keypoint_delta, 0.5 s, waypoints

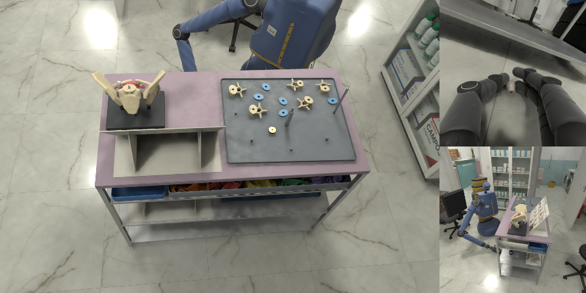R -25 2129 1262, 4 30 -95, -96 -27 -12, 7, tips 0 -18 176, 15 9 177, -15 14 178. Base. Camera 2159, 5 86 51, 100 -6 0

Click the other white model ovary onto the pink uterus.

R500501507493497499507501500t500504499i500499499m500495498 B500500500
